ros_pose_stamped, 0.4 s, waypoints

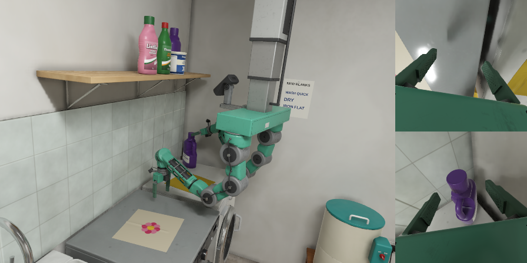R 620 -337 292, 89 -15 -43, -17 -99 0, 104. L 454 250 54, 0 0 -100, 0 -100 0, 104. Base. Camera -526 1345 841, 55 -80 -25, -81 -58 8
right_pose: {position: {x: 0.6203, y: -0.3373, z: 0.2915}, orientation: {x: 0.844, y: -0.071, z: 0.530, w: 0.046}}
right_gripper: {position: 0.1040}
left_pose: {position: {x: 0.4540, y: 0.2501, z: 0.0537}, orientation: {x: 1.000, y: 0.000, z: 0.000, w: 0.000}}
left_gripper: {position: 0.1040}
base: {forward: 0.0000, left: 0.0000, turn_left: 0.000}

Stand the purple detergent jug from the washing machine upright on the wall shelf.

right_pose: {position: {x: 0.6976, y: -0.3422, z: 0.2561}, orientation: {x: 0.843, y: -0.071, z: 0.531, w: 0.046}}
right_gripper: {position: 0.0920}
left_pose: {position: {x: 0.4543, y: 0.2502, z: 0.0536}, orientation: {x: 1.000, y: 0.000, z: 0.000, w: 0.000}}
base: {forward: 0.0000, left: 0.0002, turn_left: 0.000}
